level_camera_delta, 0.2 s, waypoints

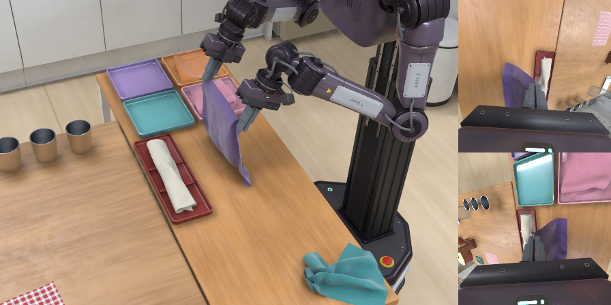R -31 1123 1558, -42 89 -19, 81 46 36, 2. L 64 1127 1358, -42 89 -19, -81 -46 -36, 2. Base. Camera 1339, 2 67 74, 100 -3 0

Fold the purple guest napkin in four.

R518485504501500498499 L519484502500500498501 B500500500
